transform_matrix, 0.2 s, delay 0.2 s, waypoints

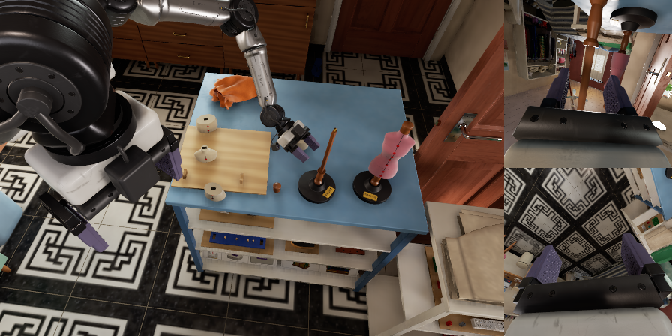R 588 -136 729, 0 0 -100, 0 100 0, 94. L 544 461 164, 92 -4 -38, 5 100 1, 54. Base. Camera 792 -199 1029, -34 46 -82, 80 60 1
right matrix: -1.000 0.000 0.001 0.588 0.000 1.000 0.000 -0.136 -0.001 0.000 -1.000 0.729; gripper: 0.094
left matrix: -0.377 0.048 0.925 0.544 0.023 0.999 -0.043 0.461 -0.926 0.005 -0.378 0.164; gripper: 0.054
base: 0.000 0.000 0.000

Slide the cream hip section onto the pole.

right matrix: -1.000 0.000 0.000 0.588 0.000 1.000 -0.001 -0.136 0.000 -0.001 -1.000 0.729
left matrix: -0.587 0.175 0.791 0.436 0.108 0.985 -0.138 0.454 -0.803 0.005 -0.597 0.154; gripper: 0.094
